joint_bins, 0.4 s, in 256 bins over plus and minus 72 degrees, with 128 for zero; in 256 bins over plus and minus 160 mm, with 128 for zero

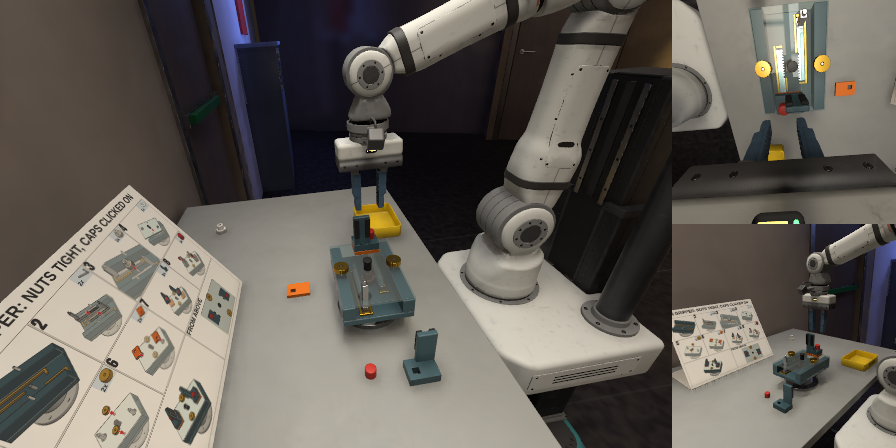R joints 4 -14 126 0 68 87, 358 -19 201, -1 0 -100, 100 -1 -1, 32. Torso joints 380. Base. Camera 481 508 474, -9 -86 -51, -99 14 -6

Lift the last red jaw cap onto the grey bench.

128 130 134 128 120 128 74 128 128 128 128
